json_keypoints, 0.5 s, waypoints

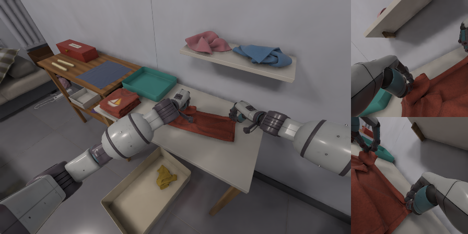R 812 -185 779, 33 16 -93, 84 39 37, 0, tips 21 53 151, 31 66 155, 6 65 154. L 797 90 824, 44 -6 -90, -89 11 -44, 0, tips 22 -54 151, 33 -69 154, 6 -66 152. Base. Head 12 48. Camera 216 16 1382, 65 14 -74, 21 -98 0
{"right": {"points": [771.6, -203.9, 890.6, 803.2, -189.2, 775.3, 820.1, -181.3, 782.7], "thumb": [20.5, 52.7, 151.3], "index": [31.3, 65.7, 154.6], "middle": [6.1, 65.3, 153.8]}, "left": {"points": [744.3, 96.5, 931.1, 788.3, 90.9, 819.1, 806.1, 88.7, 828.0], "thumb": [21.8, -54.5, 150.7], "index": [33.1, -69.3, 154.4], "middle": [6.0, -65.9, 152.2]}, "base": [0.0, 0.0, 0.000], "head": [0.209, 0.837]}

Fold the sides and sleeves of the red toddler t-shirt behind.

{"right": {"thumb": [25.7, 81.1, 138.1], "index": [29.3, 45.1, 144.2], "middle": [6.6, 55.5, 148.7]}, "left": {"points": [739.9, 97.6, 927.0, 784.0, 92.0, 815.1, 801.8, 89.8, 824.0], "thumb": [25.5, -80.6, 137.9], "index": [28.7, -48.0, 145.1], "middle": [6.6, -58.8, 148.9]}, "base": [-0.2, 0.1, 0.000], "head": [0.209, 0.838]}
